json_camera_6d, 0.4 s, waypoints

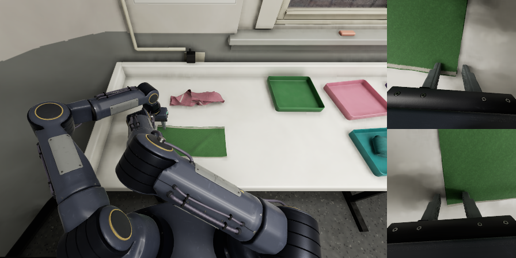R -176 97 816, 5 55 83, 100 2 -7, 42. L -167 -11 887, 4 56 83, -100 -1 6, 41. Base. Head 0 56. Camera 749, 0 -56 -83
{"right": {"position": [-0.176, 0.097, 0.816], "rotation": [0.054, -0.833, 0.551, 0.997, 0.018, -0.071], "gripper": 0.042}, "left": {"position": [-0.167, -0.011, 0.887], "rotation": [-0.044, 0.828, -0.558, -0.998, -0.012, 0.061], "gripper": 0.041}, "base": [0.000, 0.000, 0.000], "head": [0.001, 0.979]}

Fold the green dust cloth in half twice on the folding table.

{"right": {"position": [-0.176, 0.100, 0.820], "rotation": [0.054, -0.833, 0.551, 0.997, 0.018, -0.071], "gripper": 0.042}, "left": {"position": [-0.167, -0.009, 0.890], "rotation": [-0.037, 0.831, -0.556, -0.998, -0.003, 0.061], "gripper": 0.041}, "base": [0.001, 0.000, 0.000], "head": [-0.014, 0.972]}
